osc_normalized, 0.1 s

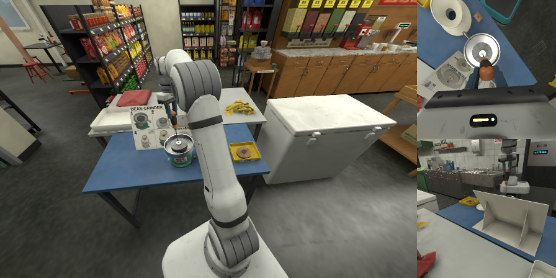R 626 -25 1147, -11 5 -99, -51 85 10, 32. Camera -4 110 1558, 64 -35 -68, -48 -88 0

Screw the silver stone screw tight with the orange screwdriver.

[-0.003, 0.003, 0.001, 0.000, 0.000, 0.282, 0.58]
